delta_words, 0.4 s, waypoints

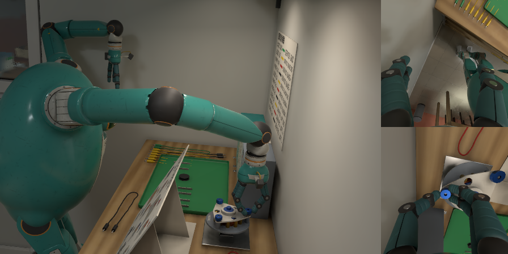R 213 590 1061, 0 100 0, -99 0 -14, 14, tips 0 -16 145, 12 16 146, -12 15 147. L -311 393 1760, 0 100 0, 34 0 -94, 126, tips 0 75 145, 12 -74 147, -12 -74 147. Base. Camera 691, 2 31 95, 100 -7 0

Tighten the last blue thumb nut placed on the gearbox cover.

R right 1 near 2 cw 49 close 14t500509498i500492497m500493497 L right 0 B500500500
